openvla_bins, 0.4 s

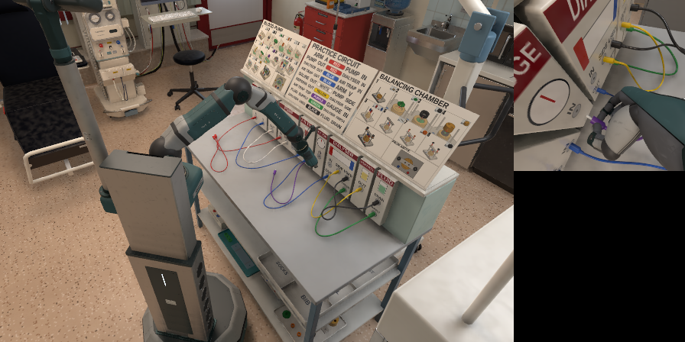R 260 -55 1622, 14 6 99, 49 87 -12, 1, tips 19 35 106, 19 56 108, 6 45 62. Base. Camera 1978, 0 -77 -64

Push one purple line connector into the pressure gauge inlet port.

133 130 133 126 125 131 1 127 120 133 127 134 132 128 128 127 128 128 128
